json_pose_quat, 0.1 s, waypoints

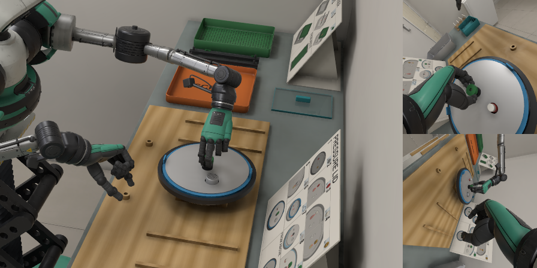R 459 -301 217, 63 -13 -76, 20 98 1, 24, tips 15 20 124, 15 74 126, 6 43 74, -10 40 66, -21 40 59. L 607 6 116, 0 0 -100, 7 100 0, 23, tips 15 -28 124, 24 -66 126, 6 -67 125, -10 -42 56, -22 -41 51. Base. Camera 781 -1453 1149, -11 83 -55, 98 17 6
{"right": {"position": [0.459, -0.301, 0.217], "rotation": [0.341, 0.098, 0.934, -0.033], "gripper": 0.024, "thumb": [0.015, 0.020, 0.124], "index": [0.015, 0.074, 0.126], "middle": [0.006, 0.043, 0.074], "ring": [-0.010, 0.040, 0.066], "little": [-0.021, 0.040, 0.059]}, "left": {"position": [0.607, 0.006, 0.116], "rotation": [0.000, -0.035, -0.999, 0.000], "gripper": 0.023, "thumb": [0.015, -0.028, 0.124], "index": [0.024, -0.066, 0.126], "middle": [0.006, -0.067, 0.125], "ring": [-0.010, -0.042, 0.056], "little": [-0.022, -0.041, 0.051]}, "base": [0.000, 0.000, 0.000]}

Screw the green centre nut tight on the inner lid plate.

{"right": {"position": [0.459, -0.300, 0.217], "thumb": [0.015, 0.019, 0.124], "middle": [0.007, 0.044, 0.074], "ring": [-0.010, 0.040, 0.065], "little": [-0.021, 0.039, 0.059]}, "left": {"position": [0.608, 0.007, 0.116], "rotation": [0.000, -0.018, -1.000, -0.001], "gripper": 0.010, "thumb": [0.015, -0.027, 0.124], "index": [0.024, -0.067, 0.126], "middle": [0.006, -0.068, 0.125], "ring": [-0.010, -0.042, 0.057], "little": [-0.021, -0.040, 0.052]}, "base": [0.000, 0.001, 0.000]}
